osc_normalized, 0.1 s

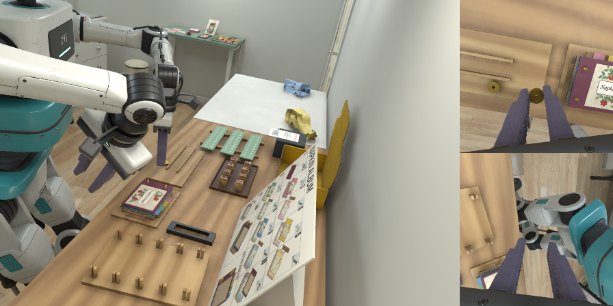R 277 -355 214, -42 38 -82, -68 47 57, 34. L 410 -28 75, 0 0 -100, -4 -100 0, 22. Base. Camera 426 -960 620, 18 86 -47, 98 -12 14

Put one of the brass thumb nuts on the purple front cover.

[0.000, 0.000, 0.000, 0.000, 0.000, 0.000, 0.47, 0.016, -0.052, -0.002, 0.001, 0.008, 0.256, 0.80, 0.000, 0.000, 0.000]
